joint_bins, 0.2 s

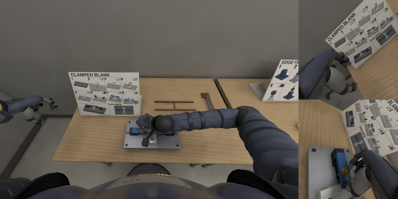R joints 54 31 -96 122 23 -60 52, 354 28 82, -1 3 -100, 64 77 1, 5, tips 16 32 106, 18 60 108, 6 45 63, -10 43 56, -22 42 51. L joints 99 116 -98 132 83 -55 8, 351 429 273, 0 0 -100, -98 18 0, 49, tips 15 -15 124, 24 -78 125, 6 -79 125, -10 -40 66, -21 -39 60. Torso joints 838. Base. Camera 123 -2 680, 59 -1 -80, -1 -100 0

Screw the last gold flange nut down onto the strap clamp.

128 130 129 129 128 128 128 0 128 128 128 128 128 128 128 128 128 128 128 128 128 128 128 128 128 128 128 128 128 128 130 128 128 128 128 128 128 128 128 128 128 128 128 128 128 128 128 128 128 128
